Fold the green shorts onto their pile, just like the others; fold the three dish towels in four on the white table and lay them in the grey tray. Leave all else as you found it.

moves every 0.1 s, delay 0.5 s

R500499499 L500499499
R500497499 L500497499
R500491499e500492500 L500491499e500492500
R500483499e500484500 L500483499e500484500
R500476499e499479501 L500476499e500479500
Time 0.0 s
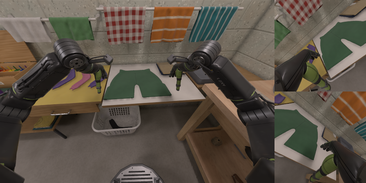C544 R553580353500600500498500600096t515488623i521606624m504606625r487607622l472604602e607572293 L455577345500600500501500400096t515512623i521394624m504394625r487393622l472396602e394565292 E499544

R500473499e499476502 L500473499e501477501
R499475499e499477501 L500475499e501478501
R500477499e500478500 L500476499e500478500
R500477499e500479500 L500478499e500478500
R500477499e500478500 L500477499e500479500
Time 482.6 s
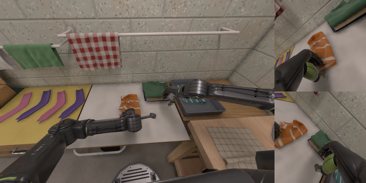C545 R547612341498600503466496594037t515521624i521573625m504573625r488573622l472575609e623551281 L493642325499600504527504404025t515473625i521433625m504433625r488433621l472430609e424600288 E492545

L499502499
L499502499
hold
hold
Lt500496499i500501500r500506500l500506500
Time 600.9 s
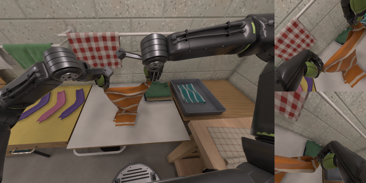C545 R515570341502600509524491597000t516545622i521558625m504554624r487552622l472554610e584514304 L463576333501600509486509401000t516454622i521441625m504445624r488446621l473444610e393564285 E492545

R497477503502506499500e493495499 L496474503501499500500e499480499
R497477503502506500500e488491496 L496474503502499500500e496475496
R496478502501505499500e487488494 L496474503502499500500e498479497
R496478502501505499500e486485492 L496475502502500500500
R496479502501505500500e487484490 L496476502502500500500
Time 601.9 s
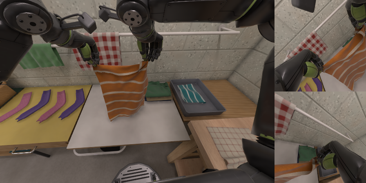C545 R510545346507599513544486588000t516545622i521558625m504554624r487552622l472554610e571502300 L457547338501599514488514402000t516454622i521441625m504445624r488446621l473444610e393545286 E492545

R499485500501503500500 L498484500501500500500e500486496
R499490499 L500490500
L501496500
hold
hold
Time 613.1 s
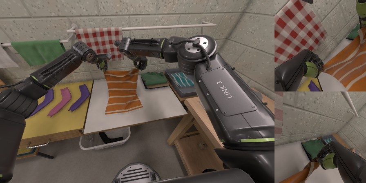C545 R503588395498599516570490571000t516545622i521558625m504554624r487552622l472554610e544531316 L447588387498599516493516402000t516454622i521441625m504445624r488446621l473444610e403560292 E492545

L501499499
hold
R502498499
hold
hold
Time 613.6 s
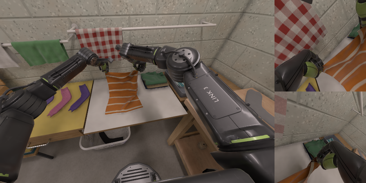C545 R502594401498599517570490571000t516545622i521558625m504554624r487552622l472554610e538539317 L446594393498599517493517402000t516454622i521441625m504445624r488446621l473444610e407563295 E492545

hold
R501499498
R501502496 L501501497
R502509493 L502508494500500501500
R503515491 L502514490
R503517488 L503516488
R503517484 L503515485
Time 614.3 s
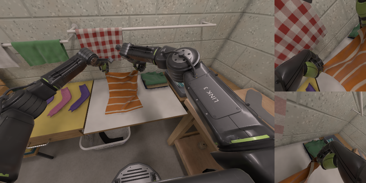C545 R502594401498599517570490571000t516545622i521558625m504554624r487552622l472554610e538539318 L446594393498598517493517402000t516454622i521441625m504445624r488446621l473444610e407563295 E492545

R505516481501500500500 L503515482
R505515478e516505503 L504514479501500500500
R505514475501500500500 L504514476
R504515473502500501500 L504515474502500500500
R505516472502500501500e515506502 L504515474502500501500
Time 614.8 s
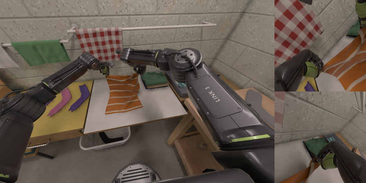C545 R502600398498599517570489571000t516545622i521558625m504554624r487552622l472554610e541540318 L447600390497598517493517402000t516454622i521441625m504445624r488446621l473444610e405566293 E492545

R505517472502499502500e518512502 L504516474502500501500e489509487
R506518473503497504500 L505517474502500500500e489509487
R507519473504495506500 L505517475502500500500
R507520473505494509500 L505518475502500500500
R507520473504493510500 L504518475502500501500
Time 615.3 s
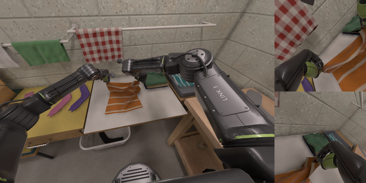C545 R504608386497598520570488571000t516545622i521558625m504554624r487552622l472554610e550540320 L448608379497598519493519402000t516454622i521441625m504445624r488446621l473444610e398572287 E492545

R507520474502493510500 L504518475502500501500
R507519475501493510500 L504517476
R507519477499494509500e527518495 L503517476
R506517478498495508500e526521494 L504517477
R505516479498495508500e524521493 L504516478e498507494
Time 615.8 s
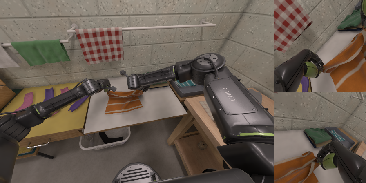C545 R506617374489596525567488574000t516545622i521558625m504554624r487552622l472554610e563544320 L450616367497597523493523403000t516454622i521441625m504445624r488446621l473444610e392578279 E492545

R504515481497495508500e524522491 L503515479e496507490
R505513483497496508500e522520490 L503512481e498507490
R505514484496496507500 L503513482
R504513485496496506500 L502512484
R503508489497497505500 L502508488
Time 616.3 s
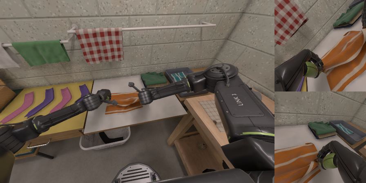C545 R509629360468591525558498581000t516545622i521558625m504554624r487552622l472554610e577553318 L452627353496597525493525403000t516454622i521441625m504445624r488446621l473444610e389584272 E492545

R501504493
L501500497
L500499499
hold
hold
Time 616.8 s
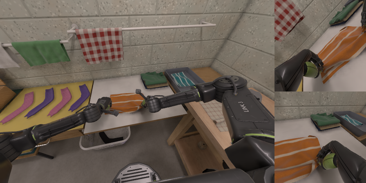C545 R510636351454587516551511585000t516545622i521558625m504554624r487552622l472554610e588562313 L453635344496597525493525403000t516454622i521441625m504445624r488446621l473444610e387588267 E492545

hold
L500499500
hold
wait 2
R501495498 L499495497499500500500
R501492496 L499491495497500499500
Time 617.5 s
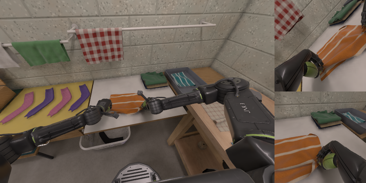C545 R510638349452586515550513586000t516545622i521558625m504554624r487552622l472554610e590563312 L453636342496597525493525403000t516454622i521441625m504445624r488446621l473444610e387589267 E492545

R501490494 L499490494495500499500
R500491493 L498490493494500500500
R501492493 L498491492494500500500
R501493491 L499493491493500499500
R502495490 L500496490492500499500
R502498489 L501498489492500499500
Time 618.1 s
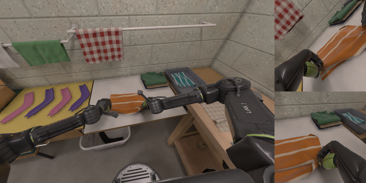C545 R511636349452586515550513586000t516545622i521558625m504554624r487552622l472554610e590562312 L453635342496597523493523403000t516454622i521441625m504445624r488446621l473444610e386588267 E492545

R502500487e500499500 L501500487492500499500
R502502485 L501501486491500499500
R502503486 L501502486491500499500e499495502
R502504489e503510497 L501503489493500499500e500495502
R501504494e503514496 L501505493495500500500
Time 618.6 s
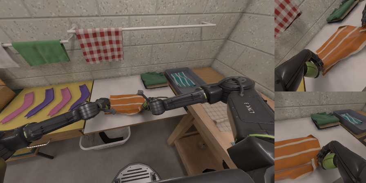C545 R511633345452586515550513586000t516545622i521558625m504554624r487552622l472554610e592561312 L452631337498599511493511401000t516454622i521441625m504445624r488446621l473444610e385584268 E492545

R501505498e502511497 L500507497497500500500
R501506502e500506499 L500510501498500500500
R501507504e499506499 L499513505
R500507505e499504500 L499515507499500500500
R500506505 L499513507
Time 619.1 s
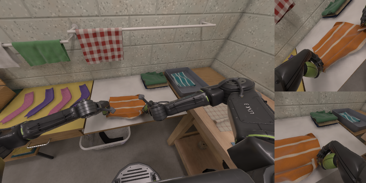C545 R512634339452586515550513586000t516545622i521558625m504554624r487552622l472554610e593563311 L453633330500600496493496400000t516454622i521441625m504445624r488446621l473444610e384582268 E492545

R501504503 L499508504
hold
hold
hold
Rt501509496i500490497m500498499l500501500
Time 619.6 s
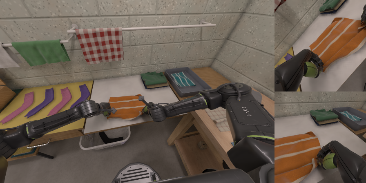C545 R512638340452587515550513586000t516545622i521558625m504554624r487552622l472554610e593567310 L453639331500600492493492401000t516454622i521441625m504445624r488446621l473444610e386584269 E492545

Rt500500499i500496498m500502500r500505500l500505500
Rt499490502i500502500m500507501r500508500l500509500
Rt499487502i500505500m500508501r500510500l500507500
Rt499487503l500507500
Rt500493501
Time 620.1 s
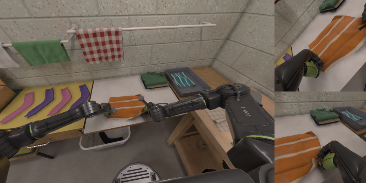C545 R512639341452586515550513586000t516545622i521558625m504554624r487552622l472554610e593567310 L452641333500600492493492401000t516454622i521441625m504445624r488446621l473444610e386585269 E492545

Rt500498500
hold
Rt500498500i500503500m500504500r500503500l500503500
Rt500497500
Rm500503500
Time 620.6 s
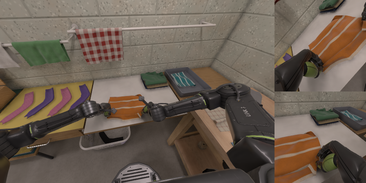C545 R512639341452587515550513586015t515532624i521562625m504562625r487562622l472564610e593567310 L452641333500600492493492401000t516454622i521441625m504445624r488446621l473444610e386585269 E492545

hold
R503498498t500498500i500502500m500502500r500502500l500502500
R508498496
R512498495500498498500t500497500i500503500m500503500r500503500l500503500
R513498494500496496500
R512497495500493494500t500497500i500502500m500502500r500503500l500502500
R510496495500490491500
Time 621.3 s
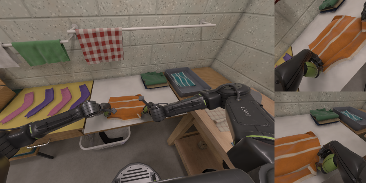C545 R512639341452587515550513586022t515528624i521565625m504566625r487566622l472568610e593567310 L452641333500600492493492401000t516454622i521441625m504445624r488446621l473444610e386585269 E492545

R508496496500488489500i500502500m500502500l500502500
R506496497501487488500i500501500m500501500e499485503
R505495499501487488500t500498500i500502500m500502500r500501500l500502500e496485504
R503494500501487490500i500501500m500501500e498485503
R503494500501487491500i500501500m500501500r500502500l500501500
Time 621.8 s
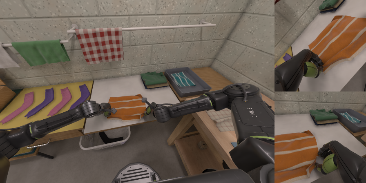C545 R518639339456589512545510589029t515525624i521569625m504569625r487569622l472571609e597565308 L452641333500600492493492401000t516454622i521441625m504445624r488446621l473444610e386585269 E492545

R502492500502487491500i500501500m500501500
R502491500502487491500t500499500l500501500
R502491499502487492500i500501500m500501500
R501490499502488492500t500498500i500501500m500501500r500501500l500502500
R500490500502488493500
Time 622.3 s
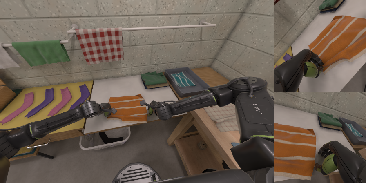C545 R521637338473596505524502597033t515523624i521571625m504571625r487571622l473574610e597558308 L452641333500600492493492401000t516454622i521441625m504445624r488446621l473444610e386585269 E492545

R500490500502488494500
R501490500502489494500
R500491499501490495500
R500491500501491495500
R500493500501494497500
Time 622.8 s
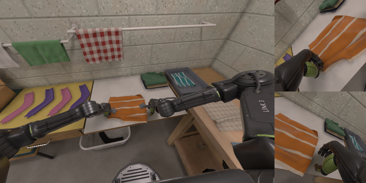C545 R523633338488599503501497600036t515522624i521572625m504572625r487573622l473575610e597552309 L452641333500600492493492401000t516454622i521441625m504445624r488446621l473444610e386585269 E492545

R500496499501497499500
hold
R500499499
hold
hold
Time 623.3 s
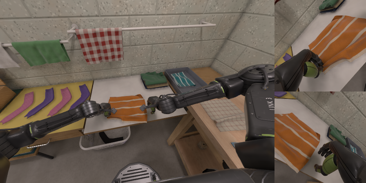C545 R523628338498600505480495598037t515520624i521573625m504573625r487574622l473576610e598547308 L452641333500600492493492401000t516454622i521441625m504445624r488446621l473444610e386585269 E492545

hold
Lt501495498i500507498m500499500r500498500l500498500
Lt500506501i500501499m500496501r500494500l500494500
Lt499513502i500497500m500493501r500492500l500492500
Lt499515503i500496500m500494501r500493500
Lt500510502l500496500
Lt500507501i500495501m500496501r500495500l500495500
R497500497
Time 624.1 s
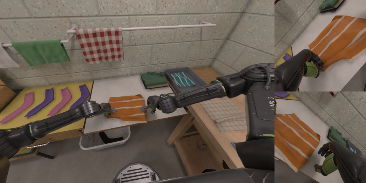C545 R523628338499600505478494597037t515520624i521573625m504573625r487574622l473576610e598546308 L452641333500600492493492401000t516455622i521441625m504444624r488445621l473443610e386585269 E492545

R495502495 L500498498501500500500
R493503493499499499500 L500498498502500500500
R491503492 L500498498502500500500t500503500i500497500m500496500r500497500l500497500
R490504491 L500497497502500500500t500503500
R491505491499499500500 L501496497502500500500t500504500i500496500m500496500r500496500l500496500
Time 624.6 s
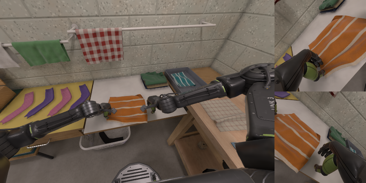C545 R523628338499600505478494597037t515520624i521573625m504573625r487574622l473576610e598546308 L452641333500600492493492401019t515470624i521436625m504436625r488435621l472433610e386585269 E492545

R491505491 L501495496503500500500t500504500i500497500m500497500r500497500l500497500
R491506491499500500500 L502494496503499500500t500504500i500496500m500497500r500496500l500496500
R491506490499500500500 L502493495503499500500
R491506490499500500500 L503492495503499500500t500502500m500498500
R491506490498500499500 L502493495502499500500
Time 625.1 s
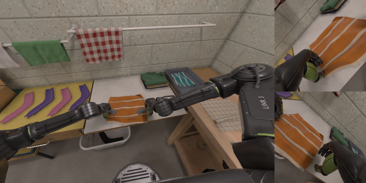C545 R519630335500600504477496597037t515520624i521573625m504573625r487574622l473576610e594548310 L452640332500600494493494400027t515474624i521432626m504432626r488432621l472430610e386585268 E492545

R492506491498500499500 L502494496502499500500t500501500i500499500m500499500r500499500l500499500
R493507493497500499500 L502494496502499500500
R495507495497500500500 L503494496503499500500
R496507496497500500500 L503495497
R497506496497500499500e492501504 L503497497501499500500
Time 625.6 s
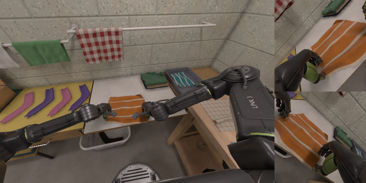C545 R514634330500600502476498597037t515520624i521573625m504573625r487574622l473576610e589551313 L454637330500600500494500400036t515478624i521428626m504428626r487427621l472425610e385586267 E492545

R498504498e494498503
R499500499499500500500 L501498499501500500500
R500499499
L500499499
L500500498
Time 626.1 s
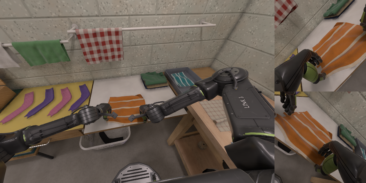C545 R511638327501600496476504597037t515520624i521573625m504573625r487574622l473576610e584554316 L455635329500600504496504400037t514479624i521427626m504427626r487426621l472424610e385586266 E492545

R503500498499500500500 L500501494499500500500
R504501497498500500500 L500502489
R504503496498500499500 L499503488499500499500
R504503496 L499505489
R503504497499500500500 L500507493
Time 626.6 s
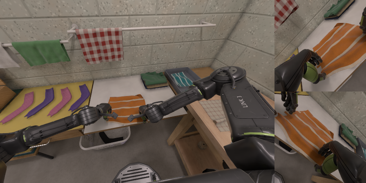C545 R510639327502600495476506597037t515520624i521573625m504573625r487574622l473576610e583554316 L455635329500600505496505400037t514479624i521427626m504427626r487426621l472424610e385586266 E492545

R502504498 L501509496
R502503499 L501510499
R501502499 L500509500
L500505499
R500500499
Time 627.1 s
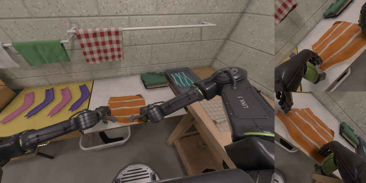C545 R512640325502600492476508597037t515520624i521573625m504573625r487574622l473576610e584554316 L454637324501600503497503400037t514479624i521427626m504427626r487426621l472424610e384587264 E492545

hold
hold
hold
R500501499 L500502500
R500503499 L500505500
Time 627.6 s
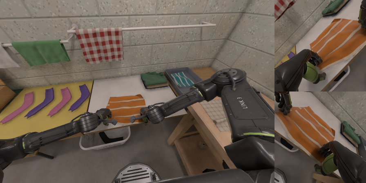C545 R512642325502600491476509597037t515520624i521573625m504573625r487574622l473576610e584555316 L454641324501600503497503400037t514479624i521427626m504427626r487426621l472424610e384589262 E492545

R501503499 L501506499
R501503499 L501505499
R501504499i500501500m500501500 L500503499
R501503498 L500503499
R501502498i500502501m500502501 Lt501501500i500500499m501499500
R501501499i500502501
hold
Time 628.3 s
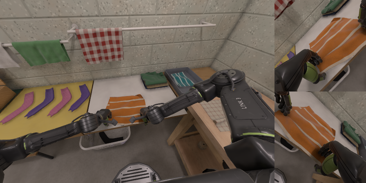C545 R512643325502600492476508597037t515520624i521572625m504573625r487574622l473576610e584556316 L454643324501600503497503400037t514479624i521427626m504427626r487426621l472424610e384590262 E492545

Ri500502500 L500502499m500499500
Ri500503500
hold
hold
hold
R501501501m499502501
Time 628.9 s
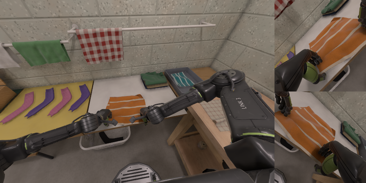C545 R512643326502600492476508597037t515520624i521572625m504573625r487574622l473576610e584557316 L454644324501600503497503400038t515479624i521427625m504427625r487426621l472424610e384590263 E492545

R500501503 Lm499498501
R500501505
R500501506m500503501 Lt501501501
R500501507
R500501507
R500501508i500503501 L500502498
R500501508
R500502507m501503501 Lm501499500
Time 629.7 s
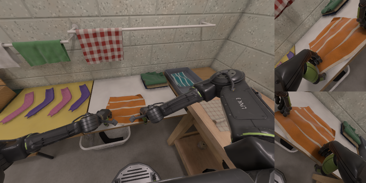C545 R512643327502600492476508597038t515520624i521573625m503572625r487574622l473576610e584556316 L454644325501600503496503400038t515480624i521427625m504427625r487426621l472424610e384590263 E492545

R500502507
R499501506
R500501506
R500501505m500503500 Lt502502500m500501500
R501501503
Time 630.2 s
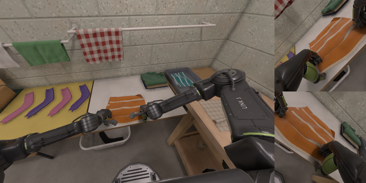C545 R511643331502600492476508597038t515520624i521573626m504573625r487574622l473576610e584556316 L454643324501600503496503400038t515479625i521427625m503426626r487426621l472424610e384590263 E492545

Rm499502500
hold
hold
Lt501501500
R501501499502500500500m500500501 Lm499500500
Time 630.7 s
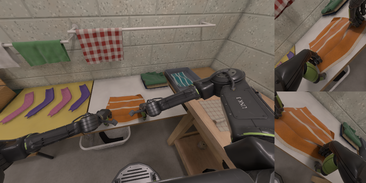C545 R511643334502600492476508597038t515520624i521573626m505574625r487574622l473576610e583556316 L454643324501600503497503400038t515479625i521427625m504426625r487426621l472424610e384590262 E492545

R501502498505500501500i501503500m500499501
R501502498507500502500
R501501497507500502500
R501501498505500501500i500499500
Ri499498500
R501501499m500500499
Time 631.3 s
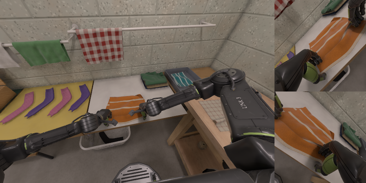C545 R511643335502600493476507597039t515520624i521574626m504575625r487574622l473576610e583556316 L454644324501600503496503400038t515480624i521427625m504427625r487426621l472424610e384590262 E492545

Ri500498500
Lm501500500
hold
Rt501499501
hold
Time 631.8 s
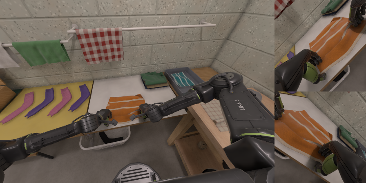C545 R511643335499600503476497597039t515520624i521575626m504574626r487574622l473576610e584559316 L454644324501600503496503400038t515480624i521427625m504427625r487426621l472424610e384590262 E492545

Rt501501501i500498500m500498501r500498500l500499500 Lt501500500i500501500m500502500r500502500l500501500
R500501500501500500500t500503500i500497499m500499500r500494500l500493500 L501502499t500497500m500501500r500505500l500505500
R500502501t501508499i499494499m500498500r500493500 L501502500t501490499i500504500m500502500
R500502502t501514497i499492499m500496499l500494500 L501502501t501484497i500507499m500503499
R500501503501500500500t502519495i500491498m500495498 L500502502501500500500t502480495i500509498m500505498r500502500l500502500
R500501503i500493499m500495499r500498500l500497500 L500502502t501485496i500509498m500506499r500503500l500503500
R500500501502500501500t501509498i500494499m500496500r500497500l500497500 L500501500501500500500m500505500r500504500l500504500
R500500500t500507499i500495499m500496500r500497500l500497500 L500501499t500495499i500505500m500504501r500504500l500504500
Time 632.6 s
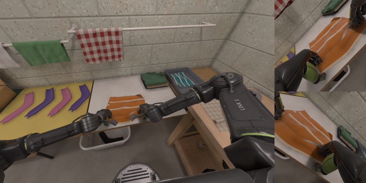C545 R511643335499600503476497597036t514521625i521571625m504572625r487570622l473572610e584559316 L454644324501600503496503400037t514479624i521427625m504428625r487429621l472427610e384590262 E492545

R500500500t500506499i500495499m500496500r500496500l500497500 L500501500t500497499i500504500m500503500r500504500l500504500
R500500501t500505499i500496499m500496500r500496500l500496500 Lt500496499i500504499m500503500r500504500l500504500
R500501502501500500500t500504499i500496499r500496500l500496500 L500502501501500500500i500504499m500503500r500504500l500504500
R500501502t500504499i500496499m500497500r500497500l500497500 L500502501m500503500
R500501501t501504499i500496500m500497500r500497500l500497500 L500502501t500496499i499504499r500502500
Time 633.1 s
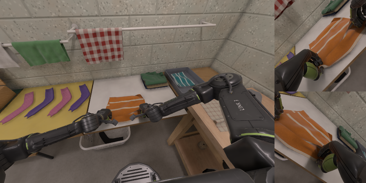C545 R510644336499600505476495597008t516540620i521560624m504566624r487564622l473566610e584560315 L455644325501600505496505400006t517457620i521438623m504435623r487434621l472432610e385590262 E492545

R500501501t501505499i500496500 L500502501t500495499m500502501l500501500
R500502502501500500500t501506498i499495499m500497500r500498500l500498500 L500502501500500500500i500504499r500501500l500501500
R500502502t501507498i499495499m500497500r500497500l500497500 L500502502t501494498i500505499m500502500r500502500l500502500
Rt501508497i499495498 L500502502501500500500t501493498i500506499m500502500r500502500l500502500
R501502502i500494498m500498500r500498500l500498500 L500502502r500502500
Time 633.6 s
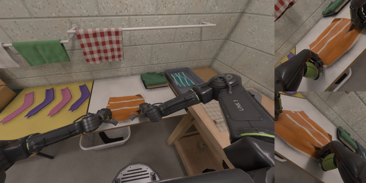C545 R510644337499600506476494597000t516545620i521555623m504560623r487559622l473561610e584560316 L455644327501600506496506400000t516456620i521441623m504440623r487440621l472438610e385591262 E492545

R501502502501500500500t502509497m500497500r500498500l500498500 L500502501t501492497m500502500l500502500
R500501502 L500502502t501491497i500506499m500503500r500502500
R500501502t502510496i500494498 L500502502500500501500i500506498
Ri499493498r500499500l500499500 Li500507498l501501500
Rm501498499 Lt501489496m500504499r500502500l501502500
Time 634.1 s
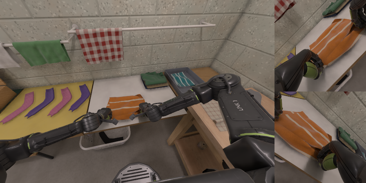C545 R510644338498600507475493597000t515544621i520553623m504557624r487555622l473557610e584561316 L455644328501600508496508400000t516456621i521442624m504442623r487442621l472440610e385591263 E492545

Rt502511496r500499500l500499500 L499502500500500500500i499507498
Ri500492497m500497499
Rm500497499 Li499508498r500501500l500501500
Rr500499500l500499500 L500501499t501488495m500504499
Li500508497r500501500l500501500
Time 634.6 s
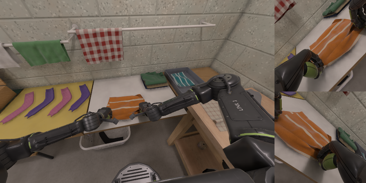C545 R510644339498600508475492597000t515544621i521553624m504556624r487553622l473555610e584561316 L455644329501600508496508400000t517457622i521443624m504443624r488444621l472442610e385591264 E492545

Lm500504499r500501500l500501500
Li500508497r500501500
Li499508497m500504498
Ll500501500
L500500499r500501500
R500499499 L500497499t502492497
R500495500 L499493500
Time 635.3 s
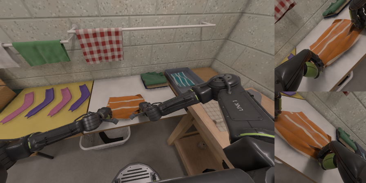C545 R510644339498600508476492597000t515545622i521553624m504556624r487551622l473553610e584561316 L455644329501600508496508400000t516455621i521444624m504444625r487447621l473445610e385591263 E492545

R500489501t502511495m500496499 L500489501
R500484502 L500485502m500502500
R500481504i499492497r500499500l500499500 L500481504
R500480505t502511496 L499479505
R500502498 L501502498t500506504i500502501m500502502r500505500l500505500
hold
